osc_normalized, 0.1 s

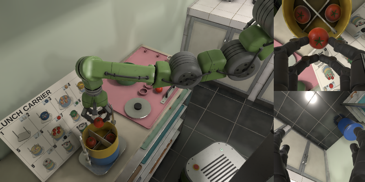R 409 -397 201, 0 0 -100, 42 91 0, 126, tips 18 -74 147, 18 74 147, -18 74 147, -18 -74 147. L 346 681 180, 2 4 -100, 42 91 4, 33, tips 19 23 147, 18 -26 147, -18 -7 141, -18 6 141. Base. Camera -171 815 859, 59 -37 -72, -53 -85 0

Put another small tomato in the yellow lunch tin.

[0.000, 0.000, 0.000, 0.000, 0.000, 0.000, -1.00, 0.000, 0.000, 0.000, 0.000, 0.000, 0.000, 0.000, 0.000, 0.000, 0.000, 0.000, 0.000, -0.007, 0.006, -0.009, 0.000, 0.000, 0.000, 0.71, 0.000, 0.000, 0.000, 0.000, 0.000, 0.000, 0.000, 0.000, 0.000, 0.000, 0.000, 0.000, 0.000, 0.000, 0.000]
